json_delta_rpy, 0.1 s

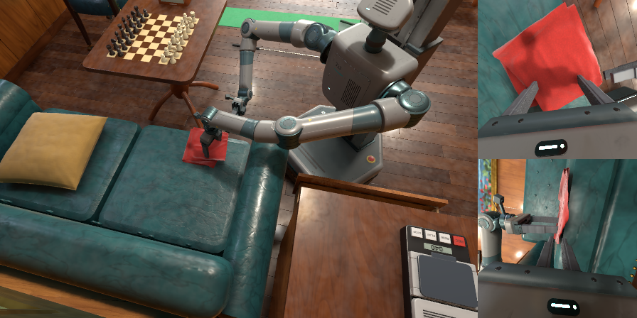R 540 -300 455, 80 60 0, 0 0 -100, 20. L 664 -235 465, 5 -9 -99, -88 -47 0, 103. Camera 885 471 1604, -22 -44 -87, -85 52 -5

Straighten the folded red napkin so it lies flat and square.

{"right": {"position": {"x": 1.5, "y": 1.3, "z": -0.1}}, "left": {"position": {"x": -0.1, "y": -0.1, "z": 0.0}, "rotation": {"roll": 0.3, "pitch": -0.2, "yaw": 0.0}}}
